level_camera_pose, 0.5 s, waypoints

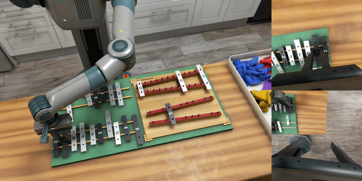R -660 586 576, 0 100 0, -100 0 -6, 128. L -333 886 374, 0 100 0, -98 0 -20, 26. Base. Camera 1727, -3 82 57, 100 3 0
R335647394500600500400500494128 L417721344500600500402500480026 B500500500

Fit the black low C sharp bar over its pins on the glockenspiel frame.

L417720344500600500402500479000
